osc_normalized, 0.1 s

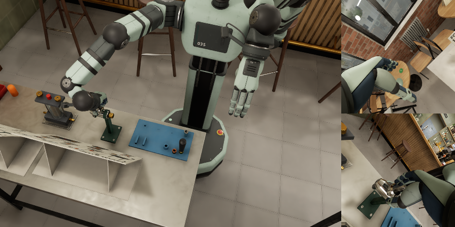R 464 -376 186, 0 1 -100, -100 -5 0, 42, tips 13 12 105, 20 67 106, 5 67 106, -8 34 55. L 551 113 552, 0 0 -100, -100 0 0, 81, tips 13 10 103, 18 -89 104, 3 -89 105, -11 -90 102. Base. Camera 1042 43 1126, -56 -12 -82, -27 96 4

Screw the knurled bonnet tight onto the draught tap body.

[-0.005, 0.001, 0.010, 0.001, 0.002, -0.008, 0.19, 0.000, 0.000, 0.000, 0.000, 0.000, 0.000, 0.000, -0.007, 0.000, 0.000, 0.000, 0.000, 0.000, 0.000, 0.000, 0.000, 0.000, 0.000, -1.00, 0.000, 0.000, 0.000, 0.000, 0.000, 0.000, 0.000, 0.000, 0.000, 0.000, 0.000, 0.000, 0.000, 0.000, 0.000]
